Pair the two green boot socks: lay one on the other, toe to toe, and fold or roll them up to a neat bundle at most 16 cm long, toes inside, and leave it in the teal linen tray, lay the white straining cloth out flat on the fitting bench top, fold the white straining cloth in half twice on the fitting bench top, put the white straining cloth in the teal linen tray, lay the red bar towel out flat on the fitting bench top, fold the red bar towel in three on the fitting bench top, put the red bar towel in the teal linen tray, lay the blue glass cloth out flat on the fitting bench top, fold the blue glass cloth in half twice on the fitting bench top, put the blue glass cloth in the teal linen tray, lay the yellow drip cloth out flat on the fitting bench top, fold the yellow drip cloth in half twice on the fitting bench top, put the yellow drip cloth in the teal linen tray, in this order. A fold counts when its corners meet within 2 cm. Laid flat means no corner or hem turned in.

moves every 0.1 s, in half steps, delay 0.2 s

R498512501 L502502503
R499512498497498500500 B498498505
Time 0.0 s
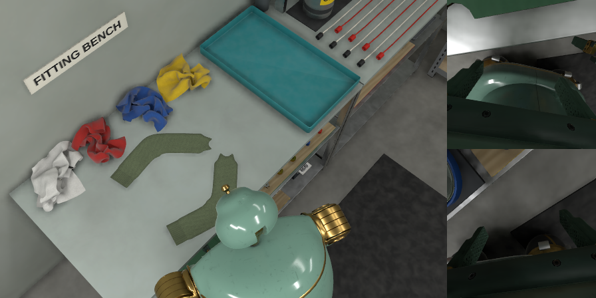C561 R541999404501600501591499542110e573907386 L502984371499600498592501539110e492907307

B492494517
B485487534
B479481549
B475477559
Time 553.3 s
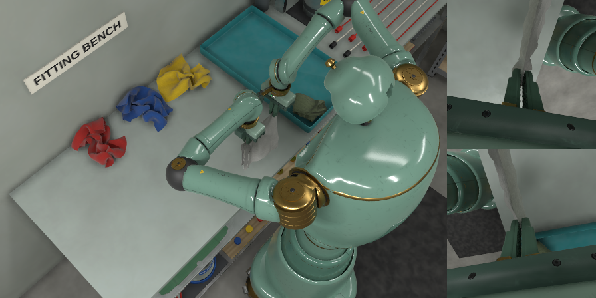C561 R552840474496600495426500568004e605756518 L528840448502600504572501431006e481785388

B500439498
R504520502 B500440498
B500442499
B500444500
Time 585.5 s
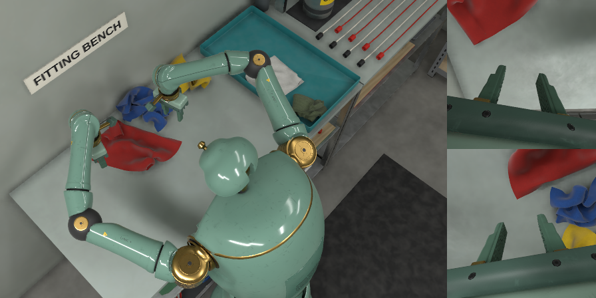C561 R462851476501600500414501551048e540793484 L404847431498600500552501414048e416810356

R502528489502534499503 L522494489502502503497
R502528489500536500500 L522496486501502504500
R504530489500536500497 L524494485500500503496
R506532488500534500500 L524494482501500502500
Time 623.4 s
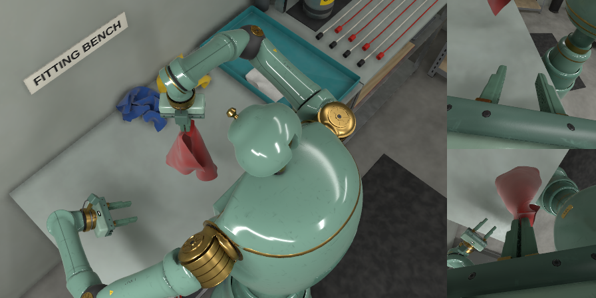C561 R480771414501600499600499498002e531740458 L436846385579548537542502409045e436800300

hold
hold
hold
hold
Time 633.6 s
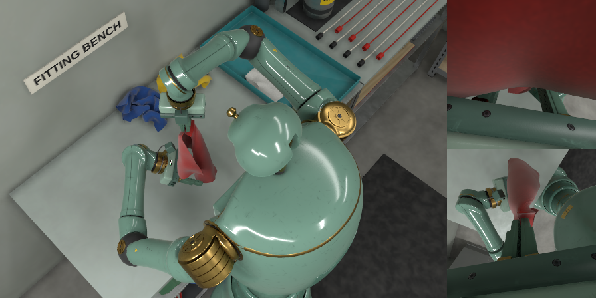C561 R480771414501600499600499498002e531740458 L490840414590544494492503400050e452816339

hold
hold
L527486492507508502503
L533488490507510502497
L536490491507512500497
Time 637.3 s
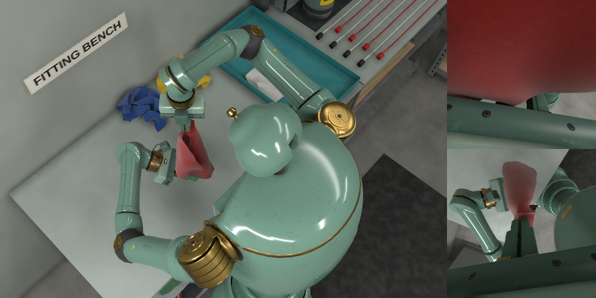C561 R480771414501600499600499498002e531740458 L486839413589544490488502401015e449813341

L526482491508510501497
hold
L528480491508510501497
hold
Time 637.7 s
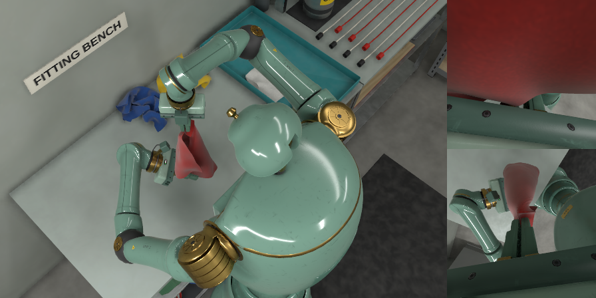C561 R480771414501600499600499498002e531740458 L486839413590544491489502401007e450813341

hold
hold
hold
hold
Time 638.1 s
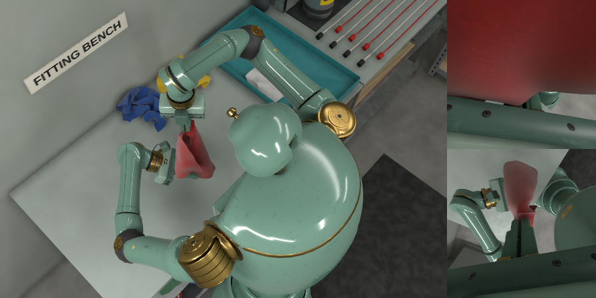C561 R480771414501600499600499498002e531740458 L486839413590544491489502401002e449813341

hold
hold
hold
hold
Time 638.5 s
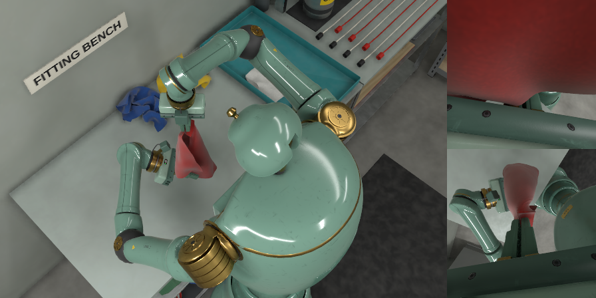C561 R480771414501600499600499498002e531740458 L486839413590543491489502401002e449813341

hold
hold
hold
hold
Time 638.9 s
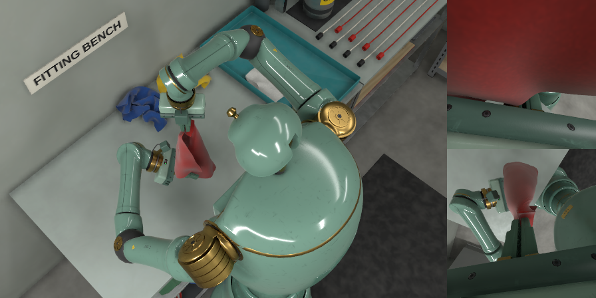C561 R480771414501600499600499498002e531740458 L486839413590544491489502401002e449813341

hold
R502498496500506503500 L522480489510508503500
R505498496500512503500 L516480485510506503500
R507500500500522500500 L510480480508504504500
R508500501500528500500 L508478477508502504500
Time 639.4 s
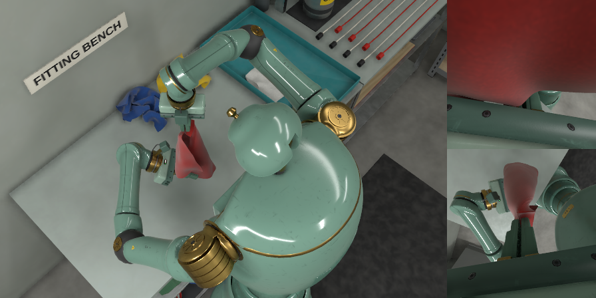C561 R480771414500600499600500495002e531740458 L485839413589544492490502401002e449813340

R508500501500534503500 L502478476509502506500
R510500500500536503500 L502478476508502507500e494484522
R510500503500538500500 L500476477508500507500
R510500503500538500500 L503476480506500505500
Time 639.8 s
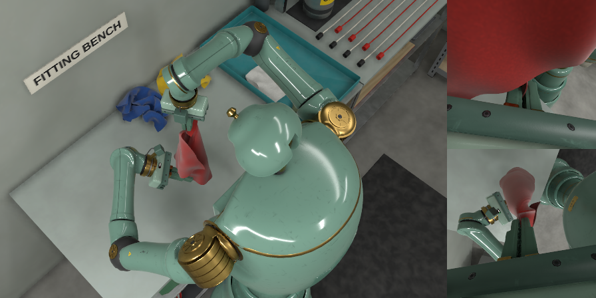C561 R481772416500600499596500473002e534738460 L481838410588547496495502400002e447813335

R510500503498540501500 L502476479506498505500
R510502503500540503500 L500476477508498507500
R510502503500538503500 L504474479508498507500
R511502502500538500500 L506474481506498505500
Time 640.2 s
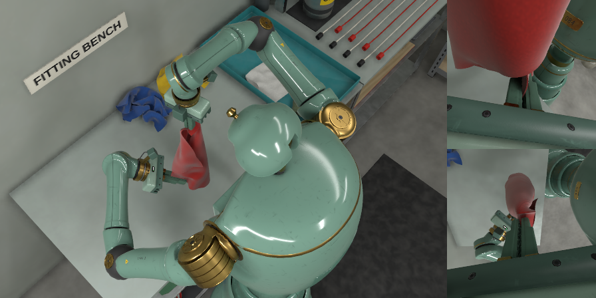C561 R483772418500600499584500446002e537735461 L476836407587550502502502400002e445812329

R511500502500538500500 L506476481505498506500
R511500502498538501500 L504476482505498506500
R511500502500538503500 L505476484506498508500
R511500502501538502500 L508478484504496509500
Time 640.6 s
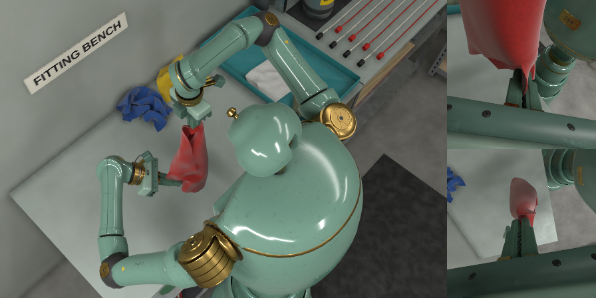C561 R485773419500600500565500424002e541732463 L472833404584553508509502400002e443811323

R510500500500538500500 L508478484503494510500
R510500500498538501500 L505476484501494512500
R513500500498540501500 L505476484501494512500
R514500502500538500500 L505476484500494510500
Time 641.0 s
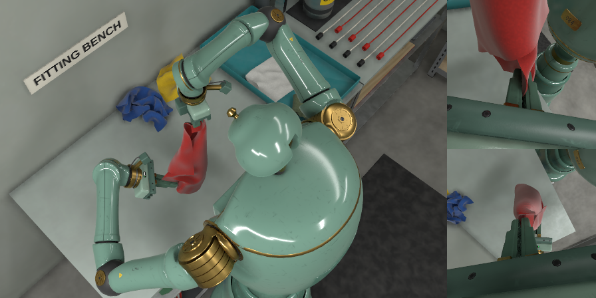C561 R487774421500600500541500409002e544729463 L469830402580558514516502401002e441809318

R514500502500538500500 L504476482500492510500
R513498500498538501500 L502474483501492512500
R514500502498538501500 L504474485501492512500
R517500502500538500500 L504476485498492511500
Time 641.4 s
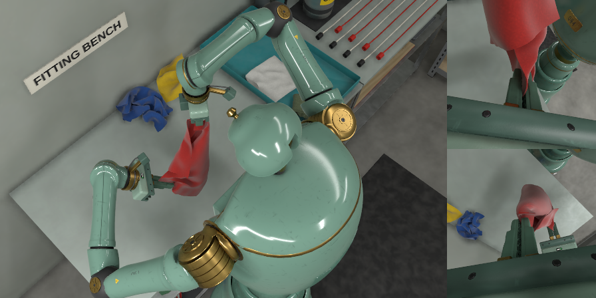C561 R490775422500600500512500401002e548726464 L467826399574564520524502403002e438806313

R515500504500538500500 L504476485498492511500
R514500502500538500500 L503476488498492511500
R514500502500538500500 L507474490500492510500
R514500502500536503500 L509478488500492510500
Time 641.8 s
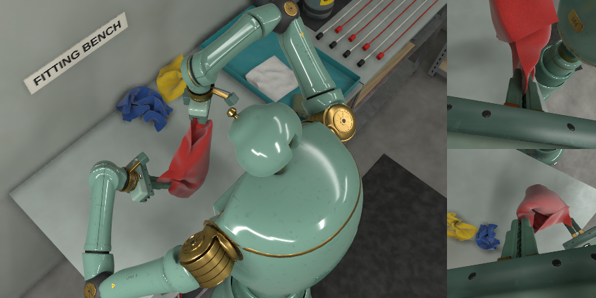C561 R492775424500600500483500401002e552723464 L464821397567570524532502405002e436802308

R510500500500524503500 L511486492500496507500
R506498495500508500500
L510498497
R501498494
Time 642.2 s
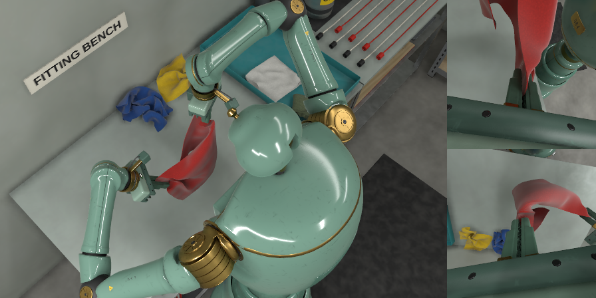C561 R495776425499600501463501407002e556720465 L464818396562574527538502407002e435799306

hold
L510498497501500502500
hold
R502498493
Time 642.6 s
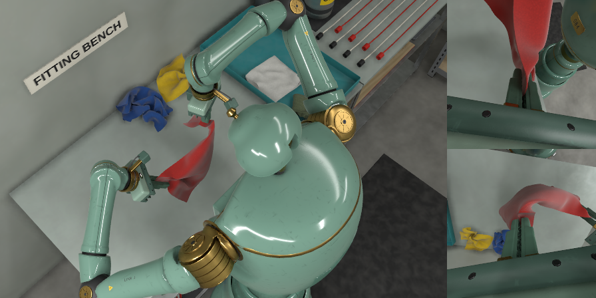C561 R495776425500600501463501407002e556720464 L464818396562574527538502407002e435799306

hold
hold
R504498495
R505498496498506501500 L509496496501500502500
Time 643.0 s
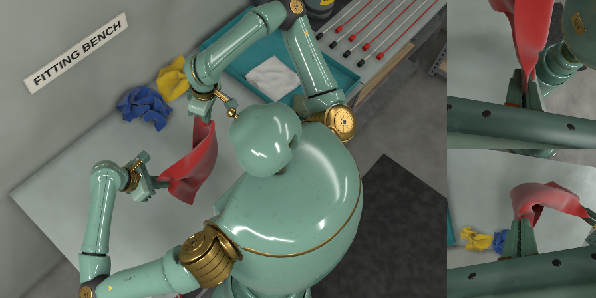C561 R495776425500600501463501407002e556720464 L464818396562574527538502408002e435799306

R509502498498520501500 L508488494500496507500
R514504502498532501500 L508480494497492512500
R515504504500538500500 L508476494494492515500
R516506505500538500500 L508476494494492515500
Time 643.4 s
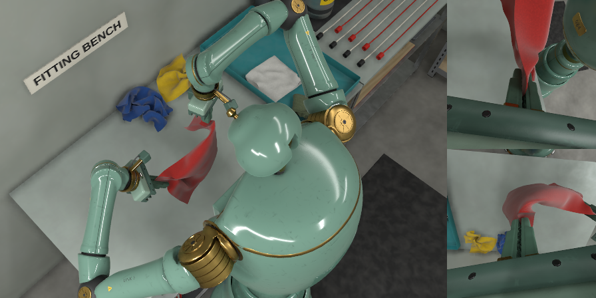C561 R496776425500600501454501411002e557720465 L464816395559576529541503409002e434798305

R515506504500538500500 L507476492494492515500
R515506504500538500500 L508478491492492513500
R516506505500538503500 L508478494491492514500
R518508507500540503500 L508476494492492516500
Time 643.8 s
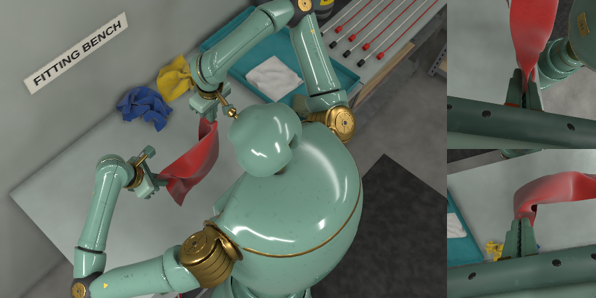C561 R499778427501600501431501428002e561718465 L463812394549583528547502412002e431792306

R518508507500540500500 L508474494494492515500
R518508504500538500500 L507476492492492513500
R518508504500538500500 L505478494491492514500
R518508504498538501500e488514507 L505480494491492514500
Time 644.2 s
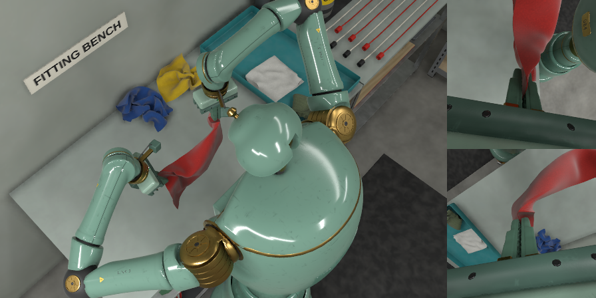C561 R502780429500600501413501452002e566716465 L463807393538589525553502415002e429785309

R516508505498538501500 L506480495492490513500
R515510504500538500500 L506478495492490516500
R514510502500538500500 L508480494491492514500
R514508502500540500500 L506482495491494514500
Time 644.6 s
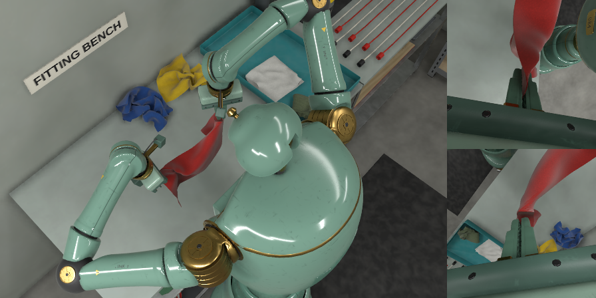C561 R505782431500600501402501479002e570714465 L463803392527594521559502419002e427777312

R514508502500538500500 L509484498488494514500
R516510501498538501500 L510486497486492515500
R516512501498538501500 L512486499486494515500
R514510502501538502500 L514486499488494514500
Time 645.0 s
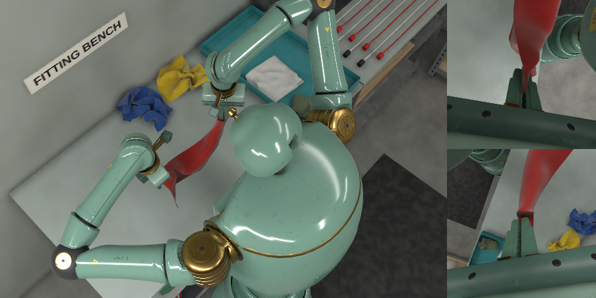C561 R507785432501600501400501508002e573712464 L463800391515598514563502422002e425768317

R514508502500540500500 L517486500488494514500
R516508501500540500500 L517484500488494514500
R514510499500538500500e474510505 L517482502488494514500
R514510499498538501500 L518484501488494514500
